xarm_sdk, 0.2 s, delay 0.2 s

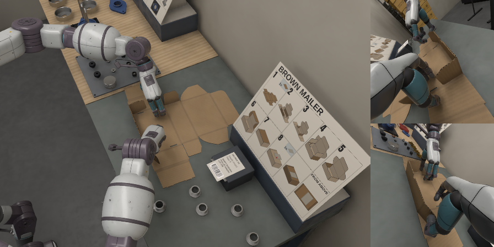R 698 -94 55, 8 8 -99, 72 68 11, 30, tips 24 23 134, 24 93 135, 9 55 93. L 788 119 24, 12 -3 -99, 5 100 -2, 58, tips 21 -19 153, 30 -97 155, 6 -98 154. Base. Camera 487 -785 1201, 26 53 -81, 90 -44 0
right.set_servo_cartesian([698.4, -93.5, 55.2, 173.7, 0.1, 133.5])
right.set_gripper_position(213)
right.move_thumb(24.0, 23.4, 133.7)
right.move_index(24.4, 92.8, 134.9)
right.move_middle(8.8, 54.6, 92.9)
left.set_servo_cartesian([787.6, 119.0, 24.2, -178.8, 6.9, 177.1])
left.set_gripper_position(417)
left.move_thumb(21.4, -18.6, 153.1)
left.move_index(29.9, -97.0, 155.2)
left.move_middle(6.3, -97.6, 154.3)
base.move(0.0, 0.0, 0.0)

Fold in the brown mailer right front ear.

right.set_servo_cartesian([721.9, -47.0, 43.5, 173.7, 0.0, 138.6])
right.set_gripper_position(211)
right.move_thumb(23.9, 23.8, 133.4)
right.move_index(23.9, 92.6, 134.7)
right.move_middle(8.8, 54.6, 93.0)
left.set_servo_cartesian([787.2, 120.1, 0.7, -179.8, 6.5, 176.8])
left.set_gripper_position(454)
left.move_thumb(22.4, -17.4, 154.0)
left.move_index(31.7, -105.4, 155.7)
left.move_middle(6.3, -97.8, 154.4)
base.move(0.0, -0.1, 0.0)
